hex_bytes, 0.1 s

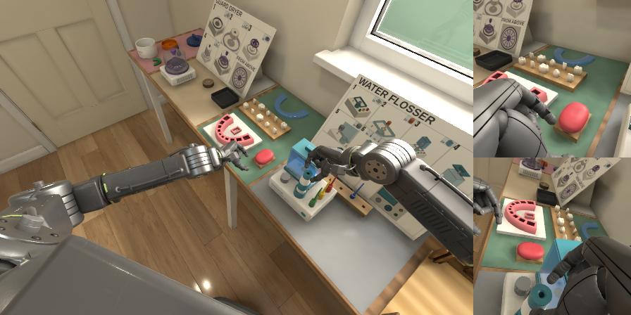R 195 515 339, -34 94 -6, -17 0 99, 20, tips 13 17 104, 13 61 105, 6 37 57, -8 35 50, -18 34 45. L 28 573 417, 64 77 0, -1 0 -100, 24, tips 13 -14 104, 13 -64 105, 5 -37 62, -8 -34 56, -18 -33 50. Base. Camera 683, 0 80 60, 100 0 0

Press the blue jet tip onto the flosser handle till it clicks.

7A57C079A7DF82F867D447F98297FA8007DD7FA7FA7F781B8008048178077F681A800800800800800800B37800800800800800800800800800800800800800800800800800800
